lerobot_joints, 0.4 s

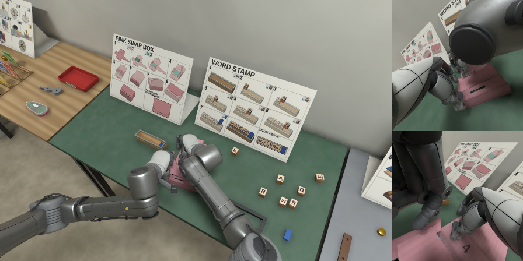R joints 48 22 -57 75 54 -32 24, 725 58 11, -2 43 -90, 81 54 24, 14, tips 16 29 122, 18 73 124, 7 47 80, -11 43 71. L joints 34 18 -55 108 -7 -95 72, 610 39 69, 18 3 -98, -97 -16 -18, 17, tips 16 -27 122, 18 -72 123, 7 -47 80, -11 -43 71. Torso joints 701. Base. Camera 220 -265 918, 55 26 -79, 36 -93 -6
{"right_j1.pos": 48.2, "right_j2.pos": 21.7, "right_j3.pos": -56.8, "right_j4.pos": 75.2, "right_j5.pos": 53.7, "right_j6.pos": -31.9, "right_j7.pos": 23.7, "right_grip.pos": 14, "right_thumb_x.pos": 16.1, "right_thumb_y.pos": 29.1, "right_thumb_z.pos": 122.3, "right_index_x.pos": 17.7, "right_index_y.pos": 72.7, "right_index_z.pos": 124.1, "right_middle_x.pos": 6.9, "right_middle_y.pos": 46.7, "right_middle_z.pos": 80.3, "right_ring_x.pos": -10.7, "right_ring_y.pos": 43.3, "right_ring_z.pos": 71.3, "left_j1.pos": 34.1, "left_j2.pos": 17.9, "left_j3.pos": -55.4, "left_j4.pos": 107.7, "left_j5.pos": -7.2, "left_j6.pos": -95.4, "left_j7.pos": 72.3, "left_grip.pos": 16, "left_thumb_x.pos": 15.7, "left_thumb_y.pos": -26.6, "left_thumb_z.pos": 122.0, "left_index_x.pos": 17.6, "left_index_y.pos": -71.9, "left_index_z.pos": 123.3, "left_middle_x.pos": 6.6, "left_middle_y.pos": -46.8, "left_middle_z.pos": 80.0, "left_ring_x.pos": -10.6, "left_ring_y.pos": -43.2, "left_ring_z.pos": 71.4, "t1.pos": 700.6, "forward.pos": 0.0, "left.pos": 0.0, "turn_left.pos": 0.0}

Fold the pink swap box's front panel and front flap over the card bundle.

{"right_j1.pos": 47.4, "right_j2.pos": 21.4, "right_j3.pos": -57.1, "right_j4.pos": 74.4, "right_j5.pos": 53.8, "right_j6.pos": -30.8, "right_j7.pos": 23.0, "right_grip.pos": 32, "right_thumb_x.pos": 13.1, "right_thumb_y.pos": 10.1, "right_thumb_z.pos": 125.3, "right_index_x.pos": 17.7, "right_index_y.pos": 72.7, "right_index_z.pos": 124.1, "right_middle_x.pos": 6.9, "right_middle_y.pos": 47.1, "right_middle_z.pos": 79.8, "right_ring_x.pos": -10.7, "right_ring_y.pos": 43.3, "right_ring_z.pos": 71.4, "left_j1.pos": 34.0, "left_j2.pos": 18.2, "left_j3.pos": -56.2, "left_j4.pos": 105.1, "left_j5.pos": -7.5, "left_j6.pos": -92.7, "left_j7.pos": 73.7, "left_grip.pos": 12, "left_thumb_x.pos": 16.7, "left_thumb_y.pos": -30.5, "left_thumb_z.pos": 122.1, "left_index_x.pos": 17.4, "left_index_y.pos": -71.7, "left_index_z.pos": 123.3, "left_middle_x.pos": 6.6, "left_middle_y.pos": -47.2, "left_middle_z.pos": 80.0, "left_ring_x.pos": -10.6, "left_ring_y.pos": -43.6, "left_ring_z.pos": 71.5, "t1.pos": 700.2, "forward.pos": 0.0, "left.pos": 0.0, "turn_left.pos": 0.0}
